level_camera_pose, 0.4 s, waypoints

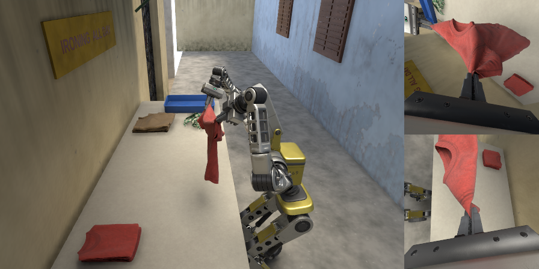R 22 529 1354, -32 80 -50, -88 -44 -15, 3. L 69 440 1013, -54 63 55, -9 61 -79, 3. Base. Camera 923, 0 45 89, 100 1 0
R506632589468580450412456485003 L517610503446563555491561421003 B500500500

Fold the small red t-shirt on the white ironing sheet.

R515625595451578461418444493006 L522617502449571548492552415005
